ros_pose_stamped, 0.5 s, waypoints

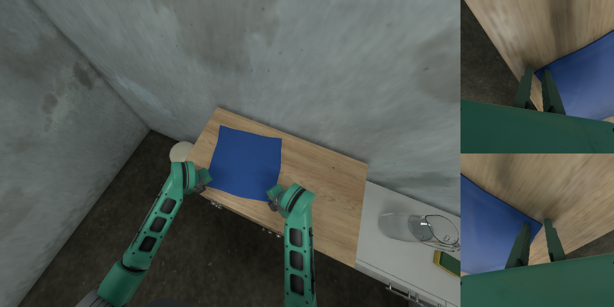R 361 -138 150, 6 7 -100, -67 -74 -9, 26. L 342 166 149, 10 -8 -99, 74 -66 13, 18. Base. Head 17 68. Camera 254 16 843, 36 11 -93, 29 -96 0
right_pose: {position: {x: 0.3607, y: -0.1384, z: 0.1505}, orientation: {x: -0.932, y: 0.361, z: -0.018, w: 0.043}}
right_gripper: {position: 0.0259}
left_pose: {position: {x: 0.3423, y: 0.1659, z: 0.1494}, orientation: {x: 0.912, y: 0.406, z: 0.027, w: 0.057}}
left_gripper: {position: 0.0184}
base: {forward: 0.0000, left: 0.0000, turn_left: 0.000}
head: {pan: 0.295, tilt: 1.188}

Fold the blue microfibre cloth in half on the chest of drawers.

right_pose: {position: {x: 0.3638, y: -0.1349, z: 0.1446}, orientation: {x: -0.932, y: 0.360, z: -0.019, w: 0.045}}
right_gripper: {position: 0.0076}
left_pose: {position: {x: 0.3448, y: 0.1641, z: 0.1445}, orientation: {x: 0.912, y: 0.405, z: 0.029, w: 0.059}}
left_gripper: {position: 0.0003}
base: {forward: 0.0001, left: 0.0000, turn_left: 0.000}
